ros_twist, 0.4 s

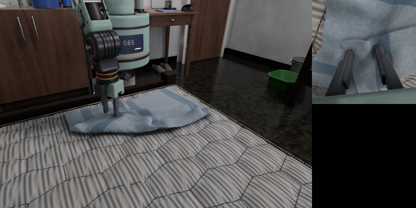R 540 -255 558, 0 0 -100, 86 50 0, 35. Camera 1078 -413 914, -74 46 -50, 52 86 2

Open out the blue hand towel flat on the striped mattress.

twist: {linear: {x: 0.000, y: 0.000, z: -0.007}, angular: {x: 0.00, y: -0.01, z: 0.01}}
gripper: {position: 0.025}
